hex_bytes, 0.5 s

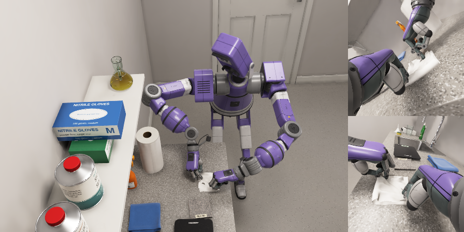R 34 1329 968, 31 92 -22, -39 -9 -92, 0, tips 21 44 80, 17 48 125, 6 44 74, -10 41 67. L 90 1328 901, -45 87 -18, 88 47 7, 0, tips 21 -44 80, 19 -39 120, 6 -44 74, -10 -40 66. Camera 1342, -5 68 73, 100 7 0

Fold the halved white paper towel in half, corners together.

8057F27A580480380EFFF8008008008008008008008008008008008008017FF800800800800FFF800800800800800800800800800800800800
